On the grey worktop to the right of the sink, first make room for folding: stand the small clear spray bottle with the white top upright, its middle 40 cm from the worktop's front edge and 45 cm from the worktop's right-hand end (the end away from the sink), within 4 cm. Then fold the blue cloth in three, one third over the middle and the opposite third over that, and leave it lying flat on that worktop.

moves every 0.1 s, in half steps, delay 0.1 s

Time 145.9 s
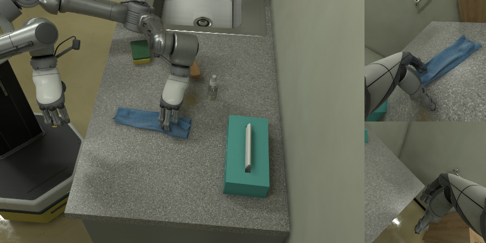C554 R423713407500600499518499402058t508488632i525562635m507561635r489562632e348650384 L495748436500600499527500596090t509510633i525404635m506404635r488434631e465726532

Lr500509498
Lr501509498
hold
hold
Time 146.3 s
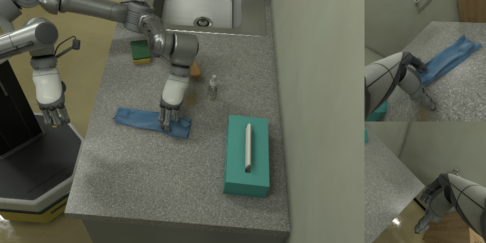C554 R423713407500600499518499402058t508488632i525562635m507561635r489562632e348650384 L495748436500600499527500596090t509510633i525404635m506404635r489444629e465726532

hold
hold
hold
Lr500511494
hold
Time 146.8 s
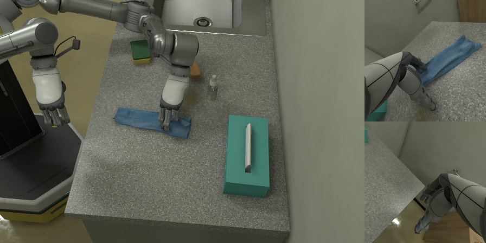C554 R423713407500600499518499402058t508488632i525562635m507561635r489562632e348650384 L495748436500600499527500596090t509510633i525404635m506404635r489446628e465726532

Lr500510493
Lr500506495
Lr500504496
Lr500503496
